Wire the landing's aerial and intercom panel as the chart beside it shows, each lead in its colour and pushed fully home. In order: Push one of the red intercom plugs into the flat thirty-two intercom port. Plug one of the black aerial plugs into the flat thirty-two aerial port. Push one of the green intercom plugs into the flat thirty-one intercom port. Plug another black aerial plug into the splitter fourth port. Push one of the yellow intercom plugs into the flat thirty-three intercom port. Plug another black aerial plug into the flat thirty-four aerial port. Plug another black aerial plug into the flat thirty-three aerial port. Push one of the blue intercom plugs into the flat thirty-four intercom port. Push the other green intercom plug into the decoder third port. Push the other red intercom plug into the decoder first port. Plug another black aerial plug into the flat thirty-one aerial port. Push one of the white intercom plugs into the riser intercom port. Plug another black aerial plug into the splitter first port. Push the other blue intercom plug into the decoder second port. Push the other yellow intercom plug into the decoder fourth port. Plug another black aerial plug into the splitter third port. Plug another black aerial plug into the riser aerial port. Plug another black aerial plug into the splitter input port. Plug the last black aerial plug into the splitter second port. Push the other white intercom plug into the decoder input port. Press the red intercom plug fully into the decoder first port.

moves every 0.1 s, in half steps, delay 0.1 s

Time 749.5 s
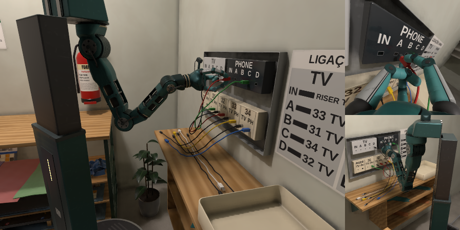C517 R556527462590490457458512410021t500530606i511507652m488507652e446578475

hold
hold
hold
hold
hold
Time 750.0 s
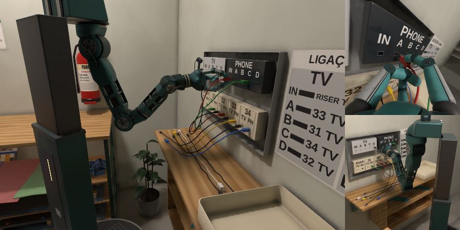C517 R556527462590490457458512410021t500530606i511507652m488507652e446578475

hold
hold
hold
hold
R503500500498500507500
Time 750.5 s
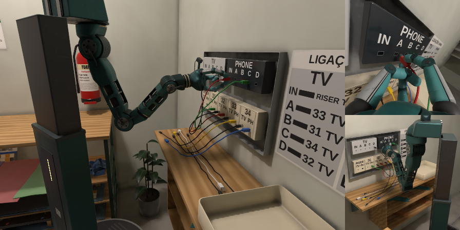C517 R556527462590490457458512410021t500530606i511507652m488507652e446578475

R507500500495502514500
R508500501494502515500
R508500501494500515500
R507500500496500511500
R507500500
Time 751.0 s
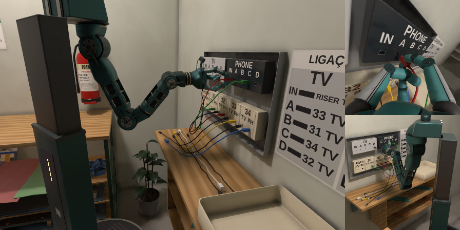C517 R557527462590498457457503410021t500530606i511507652m488507652e451575475

R508500504
R509498506
R511500504
R510500503
hold
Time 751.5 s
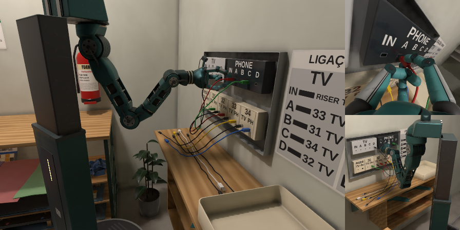C517 R560527463590498457457502410021t500530606i511506652m488507652e453575475

hold
hold
hold
hold
hold
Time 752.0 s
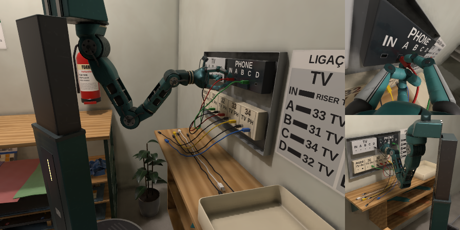C517 R560527463590499457457502410021t500530606i511506652m488507652e453575475

hold
hold
hold
hold
hold
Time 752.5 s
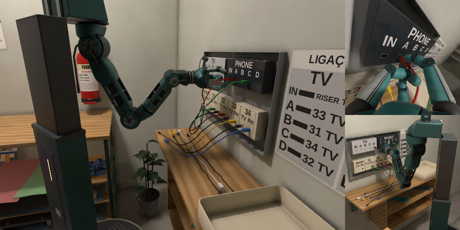C517 R560527463590499457457502410021t500530606i511506652m488507652e453575475

hold
hold
hold
hold
hold
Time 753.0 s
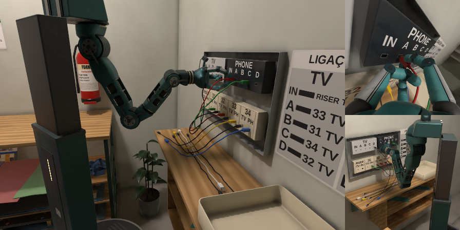C517 R560527463590499457457502410021t500530606i511506652m488507652e453575475

hold
hold
hold
R508500501
R512500503
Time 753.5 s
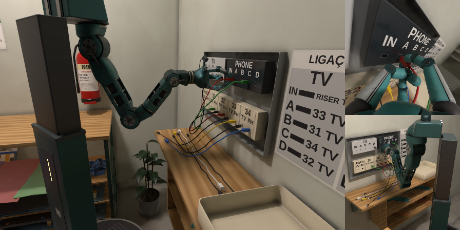C517 R560527463590499457457502410021t500530606i511506652m488507652e454575475

R512500503
R512498503
hold
hold
hold
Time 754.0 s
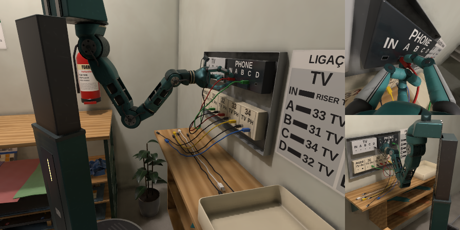C517 R561527464590499456456502410021t500530606i511506651m487507652e455574476

hold
hold
hold
hold
hold
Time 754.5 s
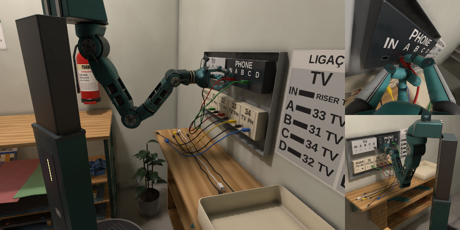C517 R561527464590499456456502410021t500530606i511506651m487507652e455574476

hold
hold
hold
hold
hold
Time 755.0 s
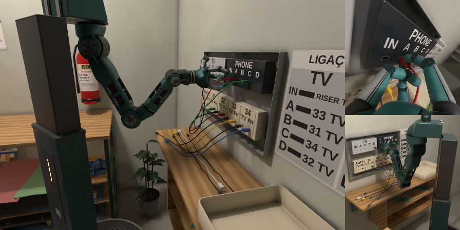C517 R561527464590499456456502410021t500530606i511506651m487507652e455574476

hold
hold
Rt500499498i503502499m496502500
Ri509505499m493504500
Rm491505500
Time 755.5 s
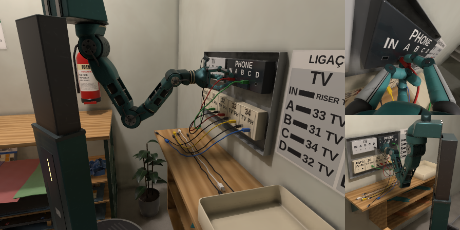C517 R561527464590499456456502410023t500529605i512507651m486508652e455574476

Ri508505500m493504500
Rt500501501i501500501m499500500
R497500500t500501502i497498502m503498501
hold
Rm503498500
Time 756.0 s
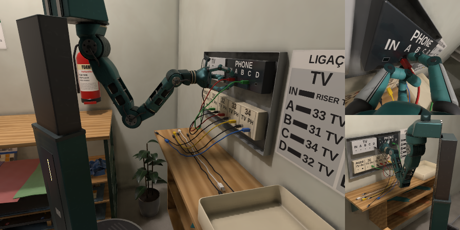C517 R562527464590498457457502410032t500530606i518510652m481511653e455574476

hold
hold
hold
hold
hold
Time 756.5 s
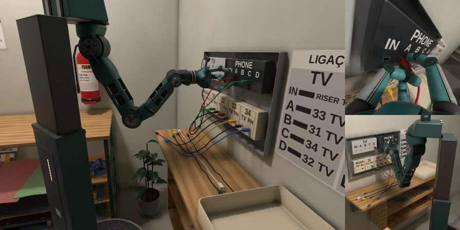C517 R562527464590498457457502410029t500530606i516509652m483510653e455574476

hold
hold
R486500495
R476502491
R470504487
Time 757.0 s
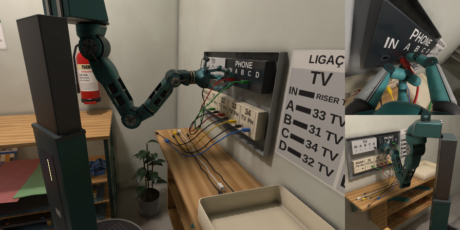C517 R560527463590499457457502410029t500530607i516509652m483510653e453575475

R474502485
R484502489
hold
R500500500
hold
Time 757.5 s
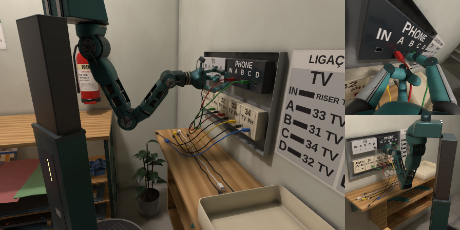C517 R556528461590499457457502410029t500530607i516509652m483510653e450576474

hold
Ri491495500m509495500
Ri482490489m518489489
Ri482490489m518489489
Ri482490488m518490488
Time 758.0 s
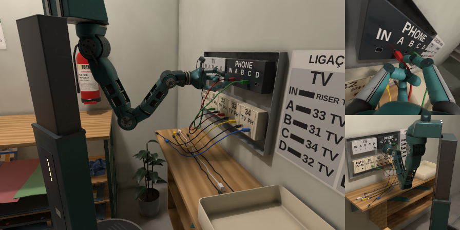C517 R556528461590498457457502410016t500530607i508505649m492505649e450576474

Ri483490487m517490487
hold
hold
Rt500500498
Rt500499498
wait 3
R506498501
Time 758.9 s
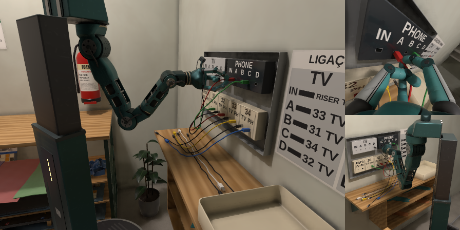C517 R556528461590498457457502410015t500529605i508504649m492505649e450576474

R512498499
R516498501t500501502
R521500502
R524502505
R522502506t500500499
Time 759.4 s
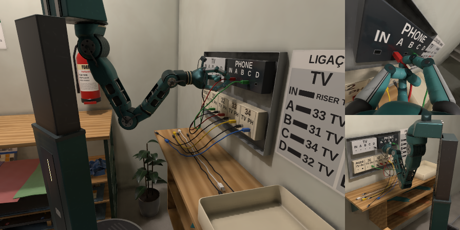C517 R558527460590498456456502410015t500530606i508504648m492505648e452575474

R519502508t500499498
R522502509
hold
hold
hold
hold
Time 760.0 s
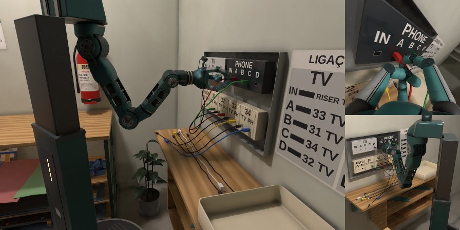C517 R558527460590498456456502410015t500529604i508504648m492505648e453575474

hold
hold
R514504509
R504504509
R499504508
R495504506
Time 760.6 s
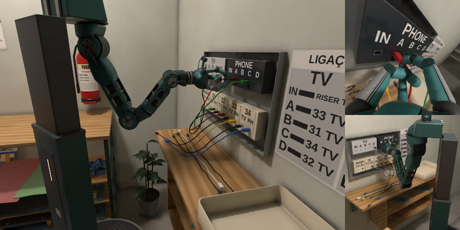C517 R558527460590498456456502410015t500529604i508504648m492505648e452575474

R495502506
hold
Rt500501501
Rt500501502
Ri500500498m500500497
Ri509505499m491505499
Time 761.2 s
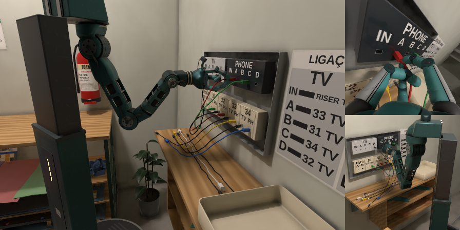C517 R558527461590498456456502410016t500530606i508505648m492505648e451575475

hold
Rt500500499i509505499m491505499
Rt500499498i506504503m495503502
Ri501501504m499500504
Ri497498503m503498503
